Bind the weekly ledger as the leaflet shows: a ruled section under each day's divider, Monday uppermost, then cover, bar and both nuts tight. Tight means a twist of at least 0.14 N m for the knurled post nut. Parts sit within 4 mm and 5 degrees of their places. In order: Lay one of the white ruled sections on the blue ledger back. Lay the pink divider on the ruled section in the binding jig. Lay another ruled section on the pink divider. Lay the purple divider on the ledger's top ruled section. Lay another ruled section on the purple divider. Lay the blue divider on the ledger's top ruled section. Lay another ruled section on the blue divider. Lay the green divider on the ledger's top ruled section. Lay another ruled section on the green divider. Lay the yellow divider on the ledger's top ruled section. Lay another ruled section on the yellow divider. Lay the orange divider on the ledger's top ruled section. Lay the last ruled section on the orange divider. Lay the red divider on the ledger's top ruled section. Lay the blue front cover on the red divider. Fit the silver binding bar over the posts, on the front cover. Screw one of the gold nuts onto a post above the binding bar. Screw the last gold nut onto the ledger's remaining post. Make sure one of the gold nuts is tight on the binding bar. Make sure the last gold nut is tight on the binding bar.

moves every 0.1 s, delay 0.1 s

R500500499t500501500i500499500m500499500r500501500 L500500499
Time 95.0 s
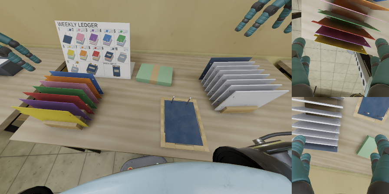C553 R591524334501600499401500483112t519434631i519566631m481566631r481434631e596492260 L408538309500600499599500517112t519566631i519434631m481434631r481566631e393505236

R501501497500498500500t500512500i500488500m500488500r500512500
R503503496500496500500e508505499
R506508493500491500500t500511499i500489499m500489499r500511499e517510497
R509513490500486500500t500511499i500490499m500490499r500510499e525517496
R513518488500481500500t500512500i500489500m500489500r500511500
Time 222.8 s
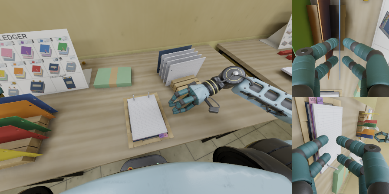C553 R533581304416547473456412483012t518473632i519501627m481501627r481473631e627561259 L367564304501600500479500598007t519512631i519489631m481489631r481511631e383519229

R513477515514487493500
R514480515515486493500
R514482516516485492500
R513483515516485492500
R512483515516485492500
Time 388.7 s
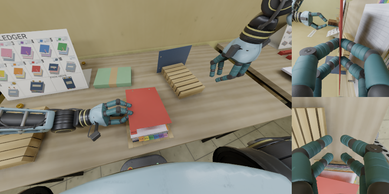C553 R576561323500600500533500406012t518479631i519508631m481508631r481479631e623532268 L487582296597504522500598482000t518505630i519494630m481494630r481505630e387526257

L498512497500500496500
hold
hold
hold
hold
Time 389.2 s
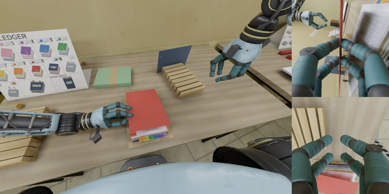C553 R576561323500600500533500406012t518479631i519508631m481508631r481479631e624532268 L487585295598501522503598482000t518505630i519494630m481494630r481505630e387529259

L500500499
hold
L500501499500499499500
hold
L500501499499499499500
L500502499
L499503499498500499500
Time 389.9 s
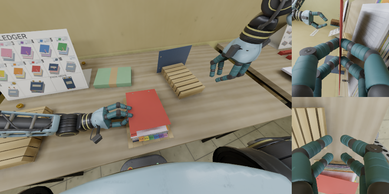C553 R576561323500600500533500406012t518479631i519508631m481508631r481479631e624532268 L487585295597500523504598482000t518505630i519494630m481494630r481505630e386530259

L499503499498500499500
L499502499
L500502499498500500500m500533475
L500501499
hold
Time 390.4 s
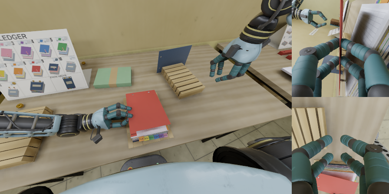C553 R576561323500600500533500406012t518479631i519508631m481508631r481479631e624532268 L487587295597500523505598479000t518505630i519494630m481494630r481505630e387531260

hold
L499499499
L499498500499500500500
L499498500497501500500
L500497501496501500500
L500498501495501499500
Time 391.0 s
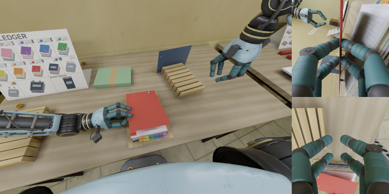C553 R576561323500600500533500406012t518479631i519508631m481508631r481479631e624532268 L487586296597501522504597476000t518505630i519494630m481494630r481505630e387530260

L500498501
hold
L500499500499500500500
hold
hold
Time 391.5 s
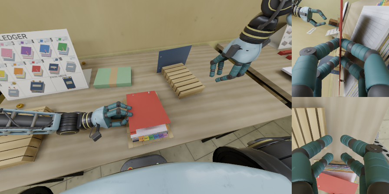C553 R576561323500600500533500406012t518479631i519508631m481508631r481479631e624532269 L487586296598501522505596473000t518505630i519495630m481494630r481505630e388529261

hold
L499500500499500502500t500490496i500519489m500518490r500482491
L499499500499500505500t500499500i500499500m500501500r500501500
L499499499498501509500t500502500i500498500m500498500r500502500
L499499499498501512500t500504500i500496500m500496500r500504500
L499499499497501514500t500506500i500495500m500495500r500506500
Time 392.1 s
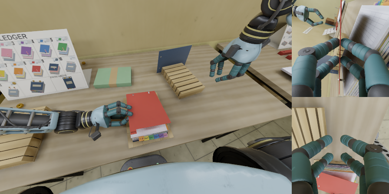C553 R576561323500600500533500406012t518479631i519508631m481508631r481479631e624532268 L487586296597509521497596471001t518508630i519491631m481491631r481508631e388525259

L499498499497501515500t500506500i500495500m500495500r500506500e506476490
L499498499497502515500e505478489
L498498499497502515500t500503500e505480489
L497499499497503515500e508479491
L496499499497503514500t500502500e510478492
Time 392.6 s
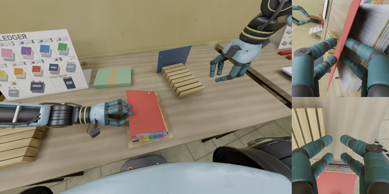C553 R576562323500600500533500406012t518479631i519508631m481508631r481479631e624532268 L486586296594530518477592468013t518516631i519487631m481486631r481514631e391516255

L496499498498504512500t500497499i500505498m500505498r500495498
L495499498499504509500t500493498i500511496m500511496r500489496e512482496
L494499498499505507500t500488496i500517493m500517493r500483493e510485497
L493499498499505505500r500486493
L491499497499505505500t500496499i500505498m500508497r500493497
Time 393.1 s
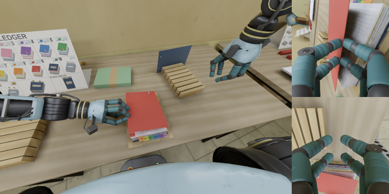C553 R576561323500600500533500406012t518479631i519508631m481508631r481479631e623532268 L484586296590542512464587467000t518510629i519496627m481492629r481506628e395509253

L489499496500506504500t500499500i500499500m500504498r500497499e506491498
L486499494500507503500t500501500i500498501m500502499r500500501
L484499494500507502500t500502500i500496502m500501500r500502501e502496497
L485500496500507502500t500504502i500490503m500493503r500509503
L488500498500506502500e499500498
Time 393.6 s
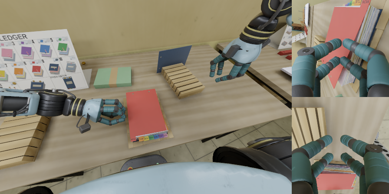C553 R576561323500600500533500406012t518479631i519508631m481508631r481479631e624532269 L479586294589546504457586471004t518512630i519492629m481492629r481508629e397506252

L493500498i500494502
hold
hold
hold
hold
L501501496500502500500
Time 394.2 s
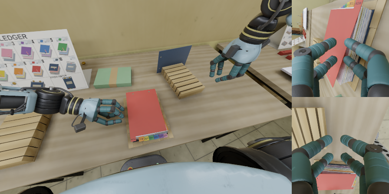C553 R576561323500600500533500406012t518479631i519508631m481508631r481479631e624532268 L477586294588547501455585472012t518514631i519486631m481487631r481514631e396506251

L502502492501504500500e497504501
L503504485502508500500e494507502
L505505480502510501500e492510502
L506506477502512501500e492511503
L507507476503513501500e493512504
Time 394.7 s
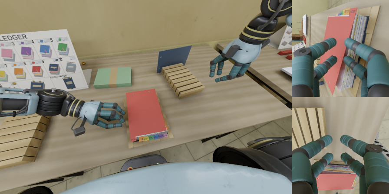C553 R576562323500600500533500406012t518479631i519508631m481508631r481479631e624533268 L479588288588548493452585478012t518514631i519486631m481487631r481514631e394509252

L506508476503514501500e494512505
L506508476503514501500e495512505
L506507478503513501500e495511506
L507507481502511501500
L508505487502508501500e499507509
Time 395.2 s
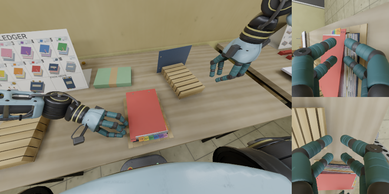C553 R576561323500600500533500406012t518479631i519508631m481508631r481479631e624532268 L481591279585549480448585491012t518514631i519486631m481487631r481514631e392513254

L509504492
L508502497e498508506
L506501499
L505501500
L504500500
